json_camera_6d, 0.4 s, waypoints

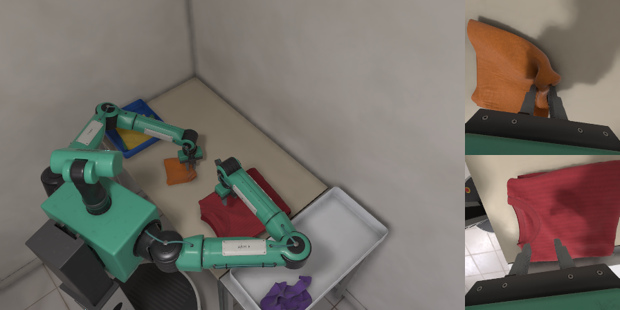R -12 178 1561, 0 61 79, 77 -50 39, 43. L -206 60 1893, -5 63 78, 94 -22 25, 22. Base. Camera 1543, 0 -61 -79
{"right": {"position": [-0.012, 0.178, 1.561], "rotation": [-0.639, -0.610, 0.469, 0.769, -0.505, 0.392], "gripper": 0.043}, "left": {"position": [-0.206, 0.060, 1.893], "rotation": [-0.325, -0.745, 0.582, 0.944, -0.220, 0.245], "gripper": 0.022}, "base": [0.000, 0.000, 0.000]}

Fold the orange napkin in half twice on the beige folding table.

{"right": {"position": [-0.012, 0.178, 1.562], "rotation": [-0.639, -0.609, 0.469, 0.769, -0.504, 0.393], "gripper": 0.043}, "left": {"position": [-0.212, 0.065, 1.897], "rotation": [-0.325, -0.746, 0.581, 0.942, -0.204, 0.266], "gripper": 0.017}, "base": [0.000, 0.000, 0.000]}
